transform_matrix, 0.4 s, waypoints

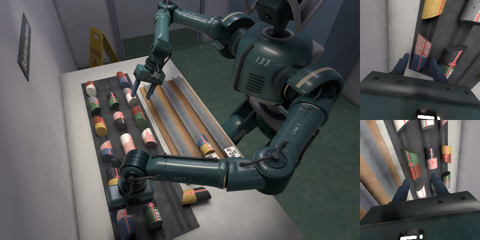R 469 -196 111, 48 1 -88, 88 1 48, 56. L 648 246 65, 27 -1 -96, -96 0 -27, 56. Base. Camera 623 591 732, -27 -66 -70, -92 39 -1
right matrix: -0.014 0.877 0.480 0.469 1.000 0.012 0.008 -0.196 0.002 0.480 -0.877 0.111; gripper: 0.056
left matrix: -0.003 -0.962 0.274 0.648 -1.000 0.001 -0.008 0.246 0.007 -0.274 -0.962 0.065; gripper: 0.056
base: 0.000 0.000 0.000

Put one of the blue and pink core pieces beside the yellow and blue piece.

right matrix: -0.014 0.877 0.480 0.469 1.000 0.012 0.008 -0.196 0.002 0.480 -0.877 0.110
left matrix: -0.003 -0.961 0.276 0.656 -1.000 0.002 -0.004 0.245 0.004 -0.276 -0.961 0.028
